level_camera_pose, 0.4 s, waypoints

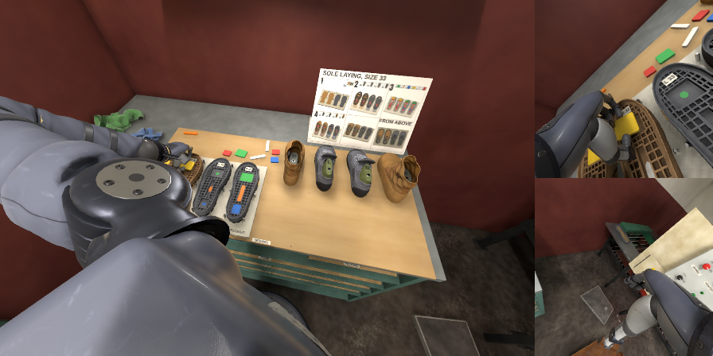R 561 278 -105, 0 100 0, 94 0 34, 96, tips 15 -12 123, 21 106 124, 4 106 125, -13 107 122, -28 104 102. L -309 580 494, -3 100 7, -21 6 -98, 20, tips 16 -22 107, 17 -70 108, 6 -44 64, -10 -43 57, -21 -42 52. Base. Head 45 53. Camera 642, 0 80 60, 100 0 0
R640570224500600500594500534096t500500500i500500500m500500500r500500500l500500500 L423645373497600507479506402020t500500500i500500500m500500500r500500500l500500500 B500500500 E500500

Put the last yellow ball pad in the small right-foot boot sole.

L424646374506600505482506402005t499498499i501505498r500501500l500500501
